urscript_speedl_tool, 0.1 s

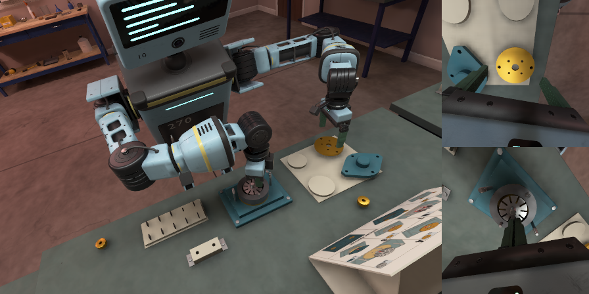R 22 588 469, 0 100 0, 24 0 97, 2. L 297 598 661, 0 100 0, -17 0 99, 110. Base. Camera 676, -11 67 74, 99 16 0

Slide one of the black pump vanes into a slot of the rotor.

speedl(in_tool([0.000, 0.000, 0.010, 0.00, 0.00, 0.00]), a=5) # right
rq_move(255) # right
speedl(in_tool([0.000, 0.000, 0.000, 0.00, 0.00, 0.00]), a=5) # left
rq_move(0) # left
set_base([0.000, 0.000, 0.00])
